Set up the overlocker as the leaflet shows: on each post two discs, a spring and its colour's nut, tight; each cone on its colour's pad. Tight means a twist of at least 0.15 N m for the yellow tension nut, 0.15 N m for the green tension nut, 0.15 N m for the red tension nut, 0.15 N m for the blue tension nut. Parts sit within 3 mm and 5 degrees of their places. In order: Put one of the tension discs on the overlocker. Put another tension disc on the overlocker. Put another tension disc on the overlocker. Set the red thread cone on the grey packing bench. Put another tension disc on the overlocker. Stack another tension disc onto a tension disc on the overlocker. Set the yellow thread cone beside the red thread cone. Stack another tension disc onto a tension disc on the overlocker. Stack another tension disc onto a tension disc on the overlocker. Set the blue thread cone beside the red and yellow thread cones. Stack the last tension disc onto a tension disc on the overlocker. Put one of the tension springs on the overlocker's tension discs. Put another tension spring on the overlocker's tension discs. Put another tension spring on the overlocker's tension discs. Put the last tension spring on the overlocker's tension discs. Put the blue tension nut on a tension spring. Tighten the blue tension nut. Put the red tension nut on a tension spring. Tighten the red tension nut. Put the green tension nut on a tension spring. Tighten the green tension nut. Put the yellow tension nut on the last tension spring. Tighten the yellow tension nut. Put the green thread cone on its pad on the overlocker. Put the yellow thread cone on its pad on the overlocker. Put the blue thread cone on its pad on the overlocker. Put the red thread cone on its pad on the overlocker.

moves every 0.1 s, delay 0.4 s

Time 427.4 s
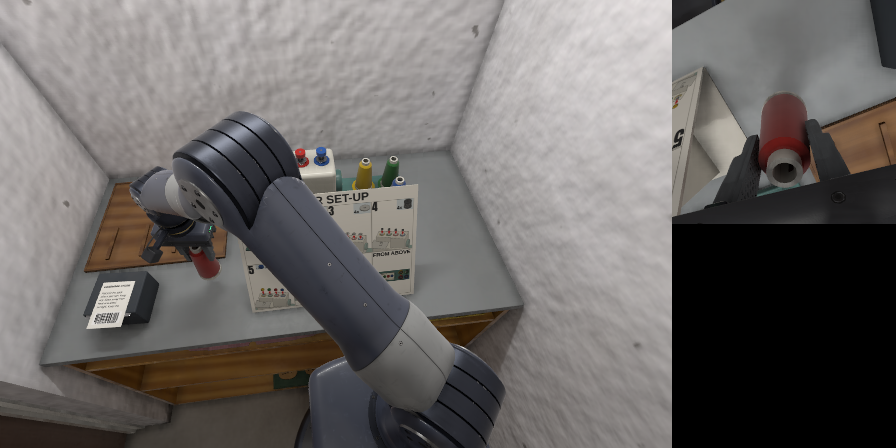C554 R420667346500600500400500500041e475560307 E493554

R503445500
R508446504
R517450510
R526456515
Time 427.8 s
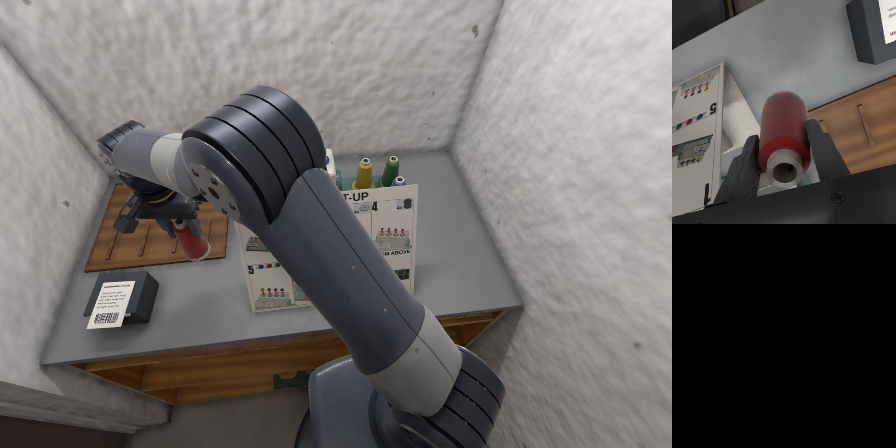C554 R420643346500600500400500500041e482550302 E493554

R534465521500499500500
R539475525
R544484528500499500500
R547491529
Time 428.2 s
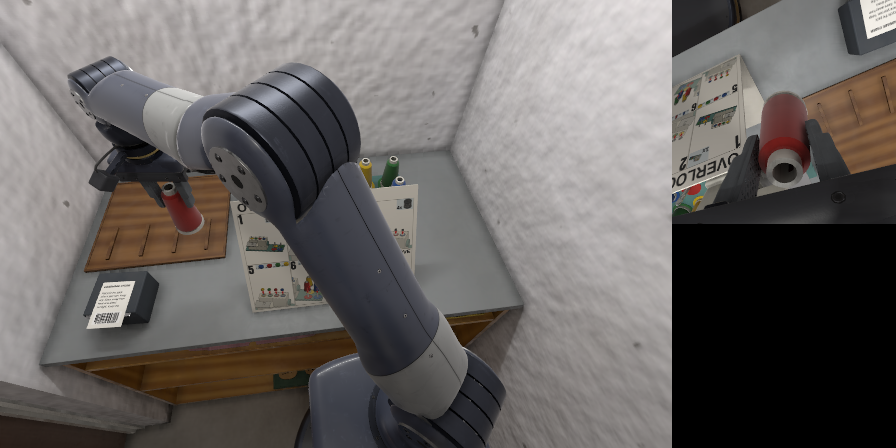C554 R425620349500600500400500500041e489544298 E493554

R549497528
R549501527500499500500
R549504526
R548506526
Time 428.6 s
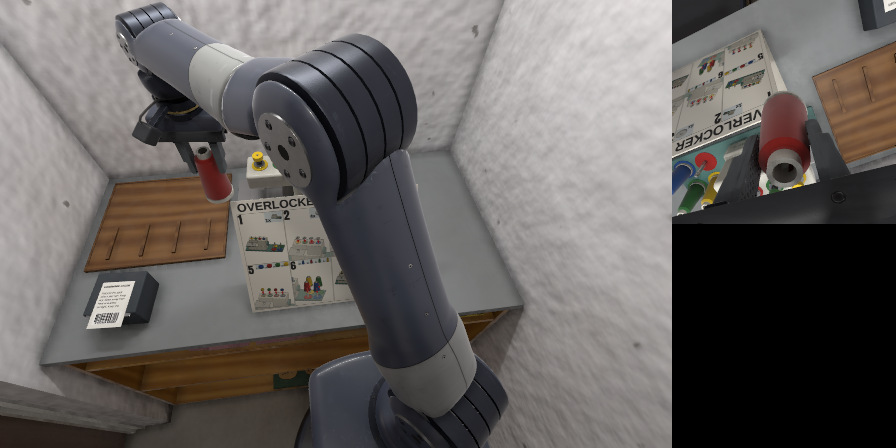C554 R442610361499600500400499498041e499539300 E493554

R547510526501499499500
R548513528
R546516527500499500500
R546518525
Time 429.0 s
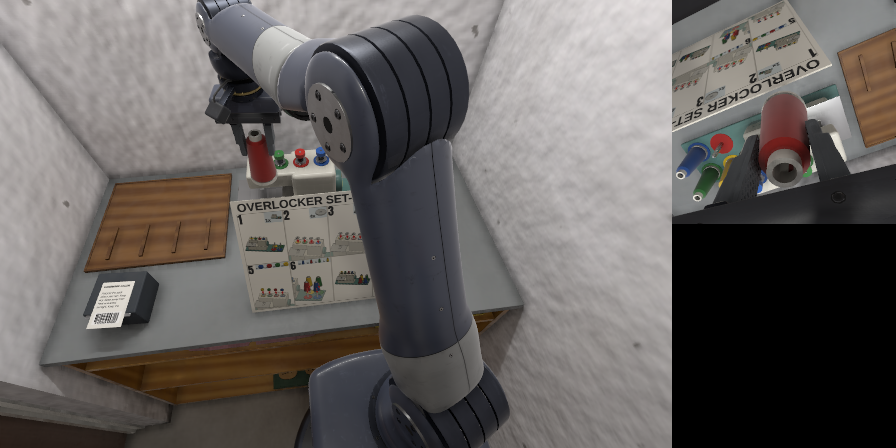C554 R463612373499600500400499497041e508537303 E493554

R543519523
R542521522
R541523523501499499500
R540526524
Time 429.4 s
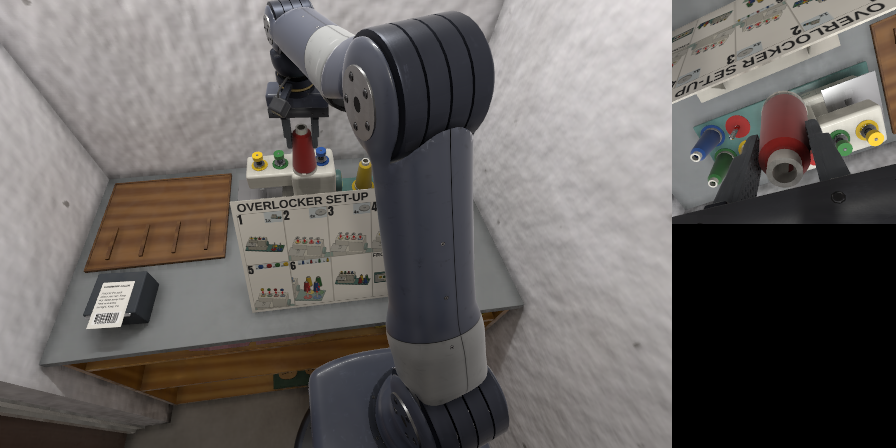C554 R483618385499600500400499496041e514538309 E493554

R539529523500499500500
R538532520
R535536519
R531539519501499500500
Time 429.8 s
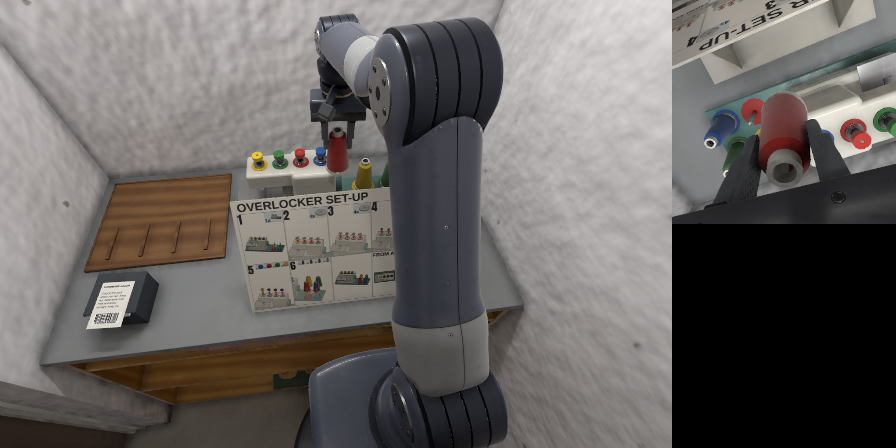C554 R501628396500600500400500495041e520542317 E493554

R524541515
R517540509
R508531504
R503521501
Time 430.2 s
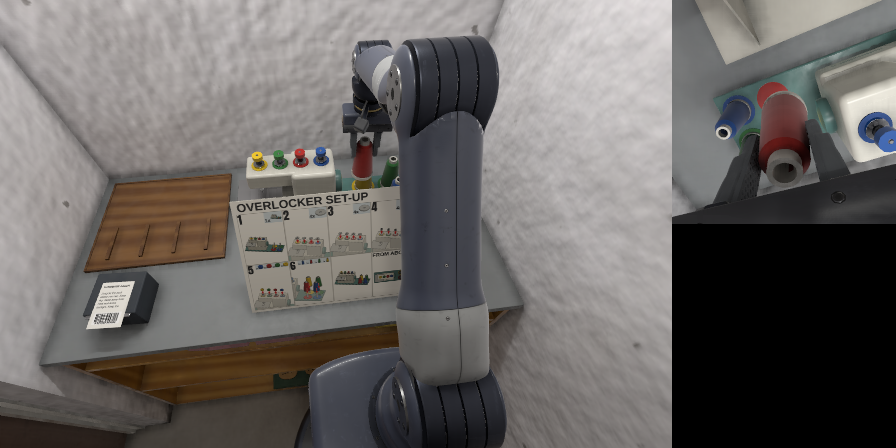C554 R517644406499600499400499494041e525550327 E493554

R501510500
hold
hold
hold
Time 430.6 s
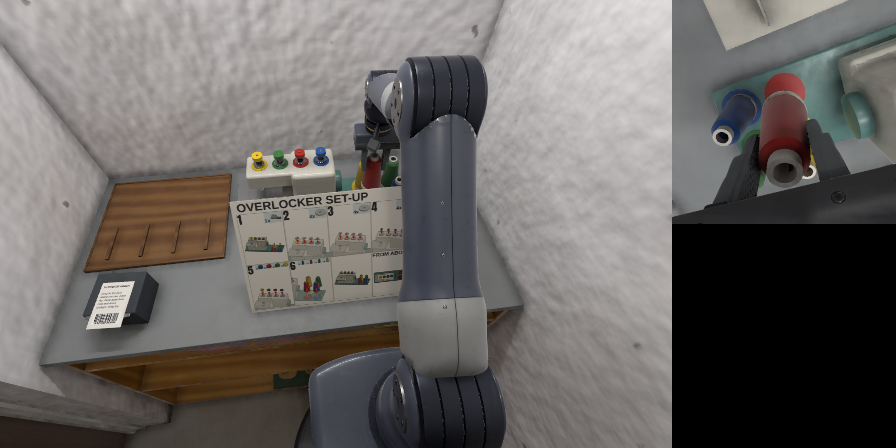C554 R523660410499600500400499493041e528559336 E493554

hold
hold
R499499498
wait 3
R500505499
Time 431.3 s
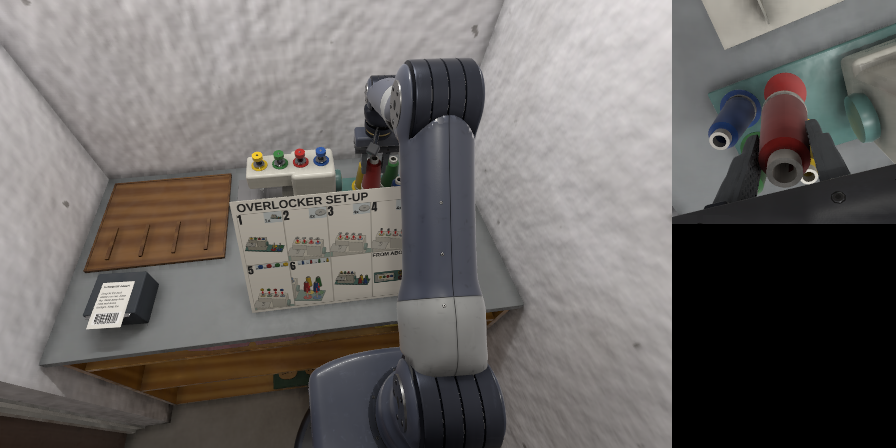C554 R523662410500600500400500493041e529560337 E493554

R500510499
R500513499
R500513499
R500514499
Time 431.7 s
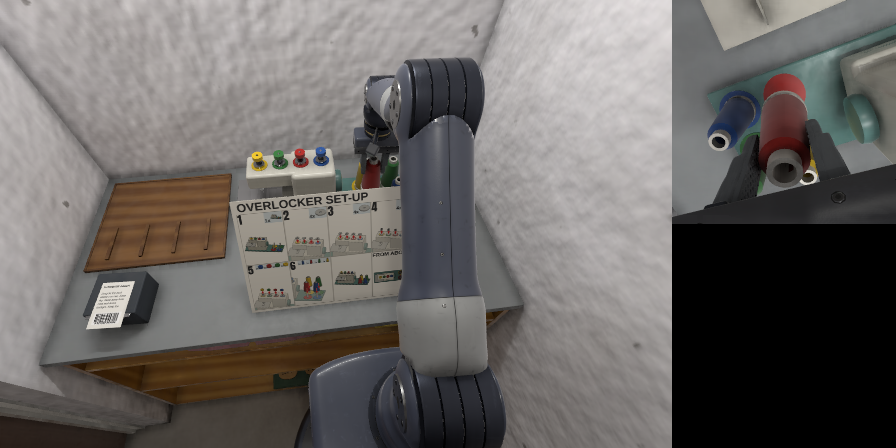C554 R523662410500600500400500493041e528560337 E493554

R500516500
R500519500
R500523499
R500523499
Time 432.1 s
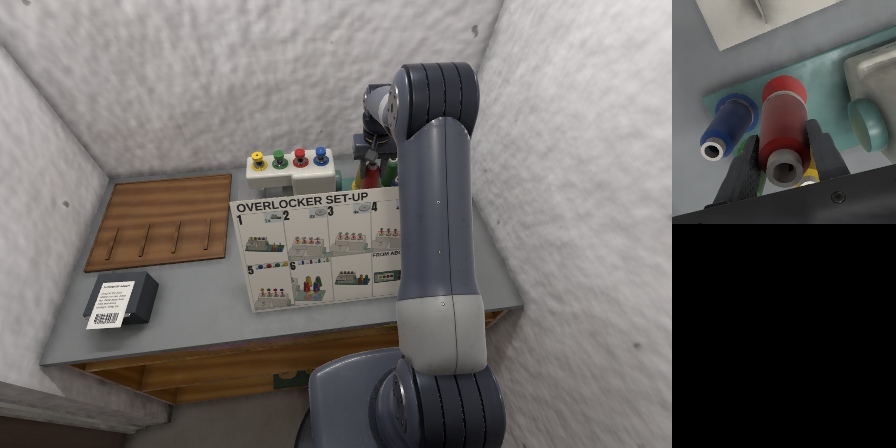C554 R523667410500600500400500493041e528562338 E493554

R500522498
R500515499
R500509499
R500503499
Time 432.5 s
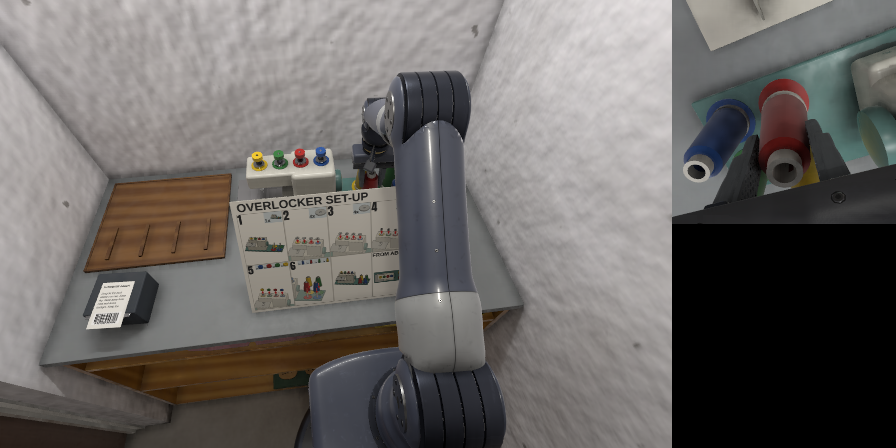C554 R522676410500600500400500493041e528567342 E493554

hold
hold
R500499499500500500517
hold
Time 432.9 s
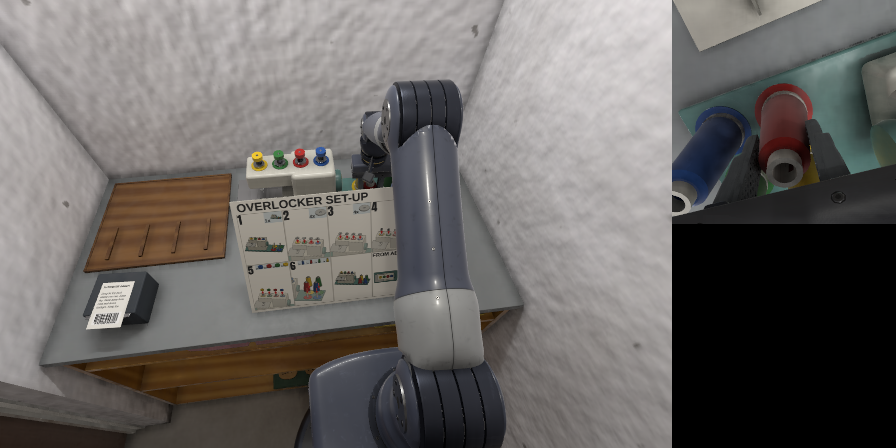C554 R522684410500600500400500493041e527571344 E493554

hold
hold
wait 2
R501500499
hold
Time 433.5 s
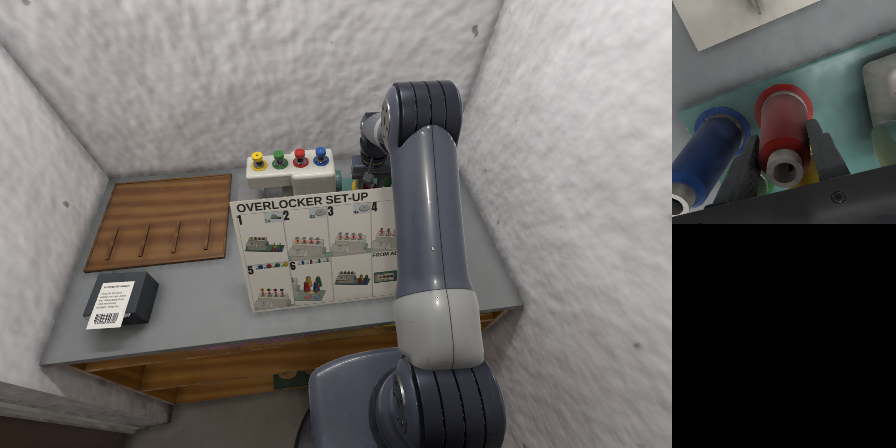C554 R522684410500600500400500493045e527571344 E493554

hold
hold
R500491499
R500481499
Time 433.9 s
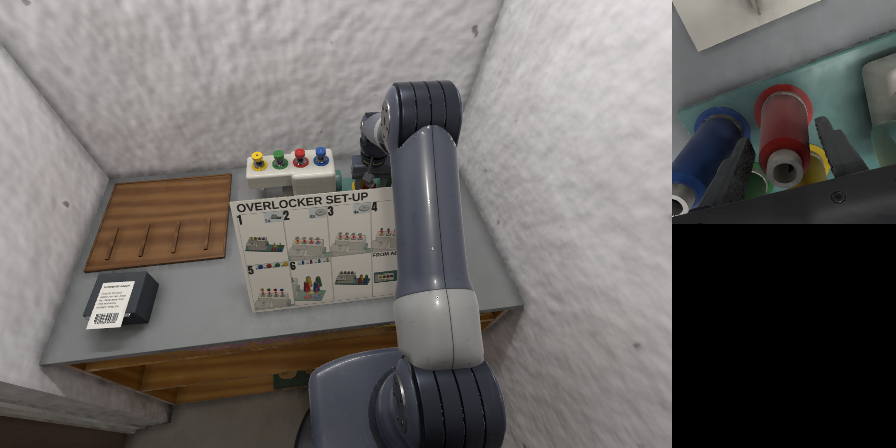C554 R522684410500600500400500493058e527571344 E493554

R500469499
R501462498
R501457493
R501455486
R502455480
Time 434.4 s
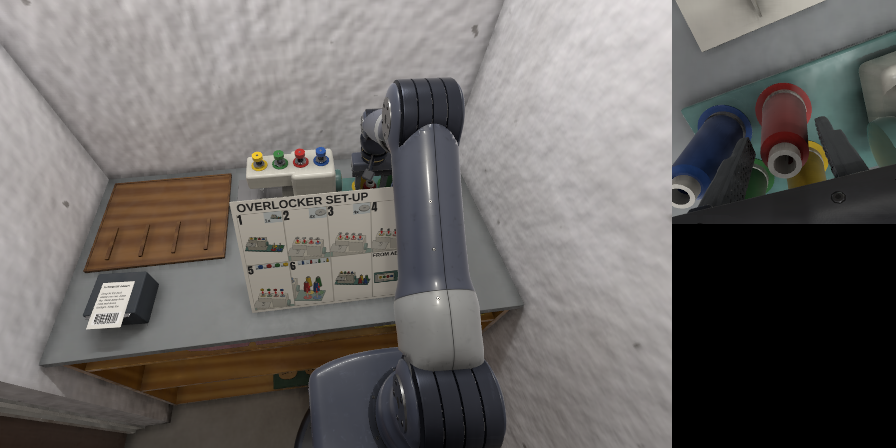C554 R522680410500600500400500493058e528569343 E493554

R503456475
R503459472499500500500
R503460470
R502462469
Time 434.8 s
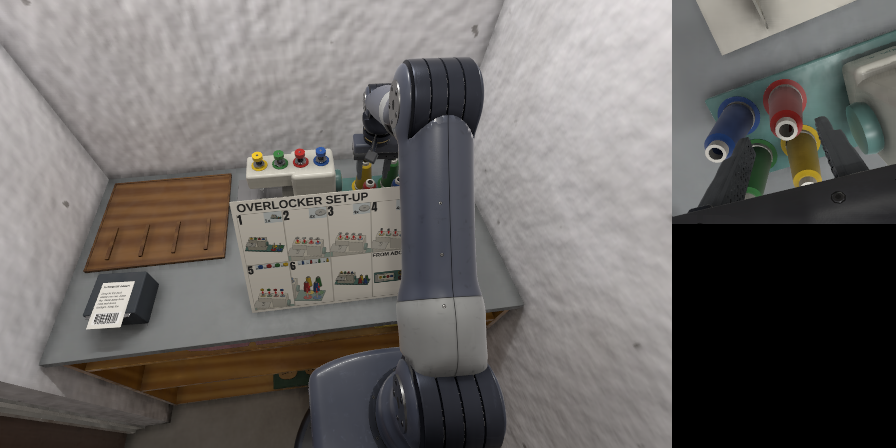C554 R522662407500600501400500493058e528558335 E493554

R502463468
R501467468
R501475470
R502487477
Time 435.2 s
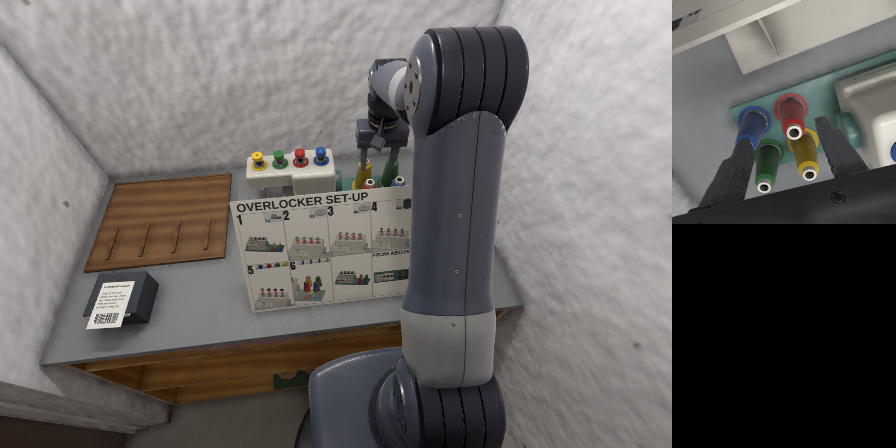C554 R524644395500600500400500493058e529544321 E493554

R502496485
R501500493
hold
hold
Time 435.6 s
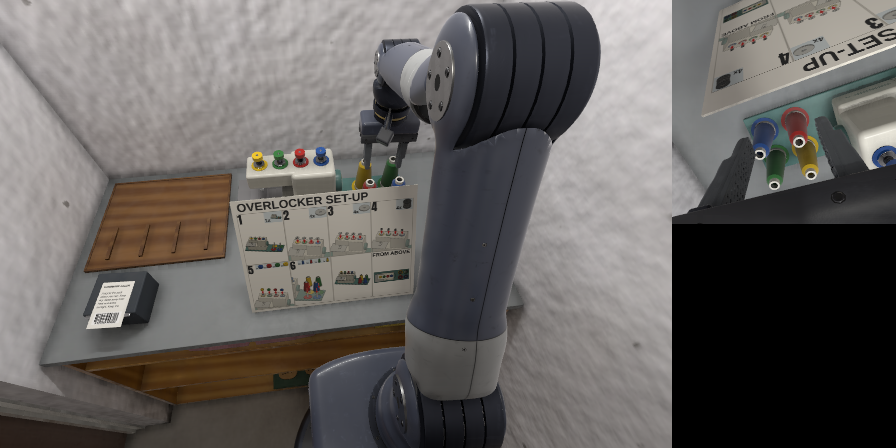C554 R524629381500600500400500493058e530533304 E493554

hold
hold
hold
R501500500
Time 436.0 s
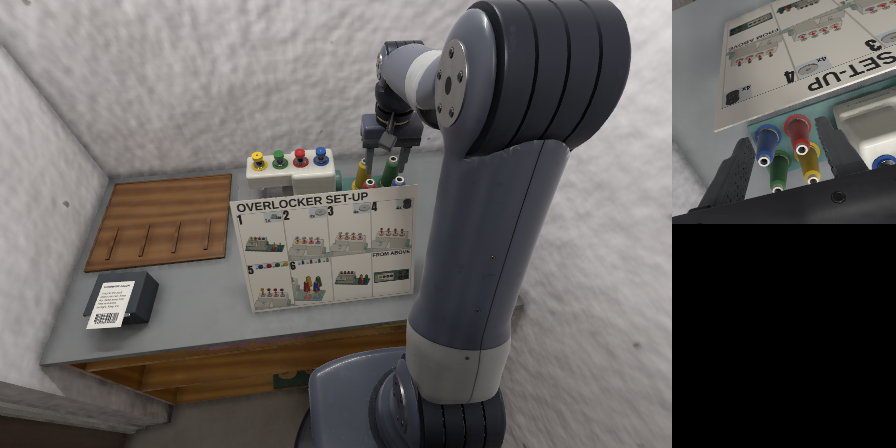C554 R524629378500600500400500493058e531533302 E493554

hold
hold
hold
hold
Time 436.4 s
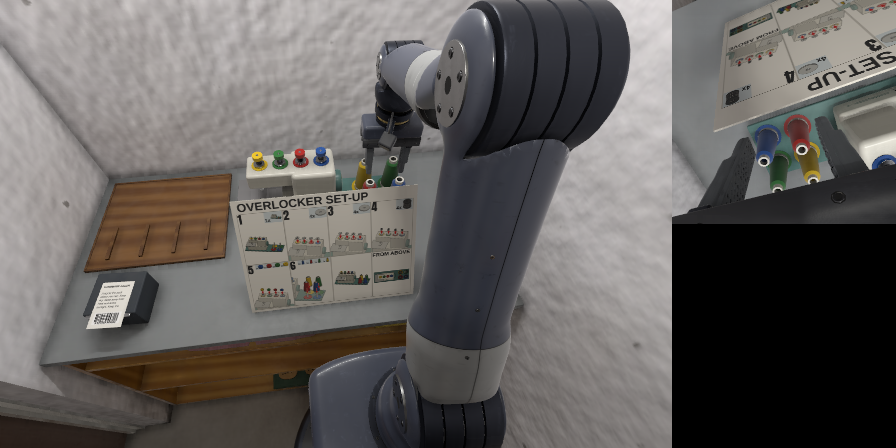C554 R524629378500600500400500493058e531533302 E493554

hold
hold
hold
hold
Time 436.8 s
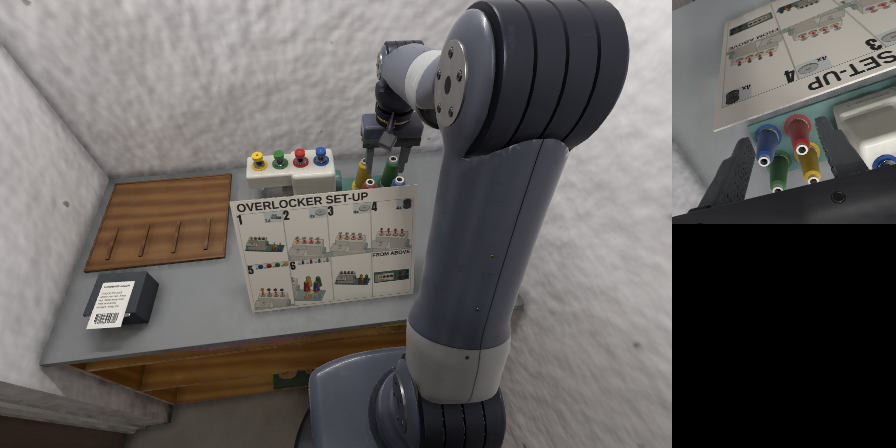C554 R525629378500600500400500493058e531533303 E493554

done
